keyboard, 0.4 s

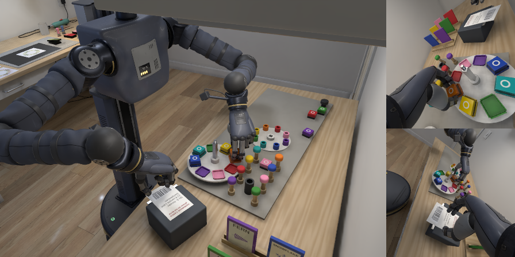R -114 546 527, 0 100 0, 78 0 63, 37, tips 15 21 124, 23 73 125, 6 73 125, -10 40 66, -21 39 59. L 113 618 739, 0 100 0, -11 0 99, 25, tips 16 -27 124, 24 -66 125, 6 -66 125, -10 -42 56, -22 -42 51. Base. Camera 1479, -2 58 82, 100 4 0

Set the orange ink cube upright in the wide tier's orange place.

L> a3 f2 s4 e1 x15
